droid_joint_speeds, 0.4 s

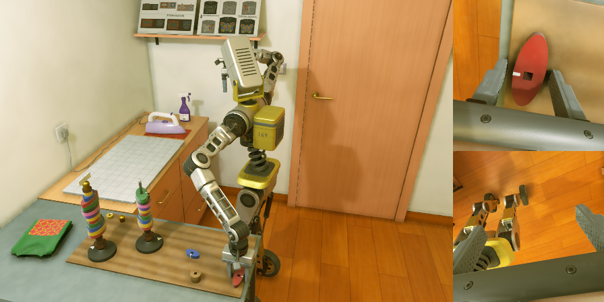R joints 1 118 36 120 -47 103 -136, 273 -297 1256, 0 0 -100, 0 -100 0, 110. L joints 131 88 85 73 77 56 -61, -172 634 867, 0 0 -100, 99 10 0, 52. Torso joints 482. Base. Camera -535 1504 1894, 37 -80 -47, -91 -41 -2

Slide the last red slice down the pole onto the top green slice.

[0.00, 0.00, 0.00, 0.00, 0.00, 0.00, 0.00, 0.00, 0.00, 0.00, 0.00, 0.00, 0.00, 0.00, -0.02, 0.86, 0.000, 0.000, 0.000, 0.000]
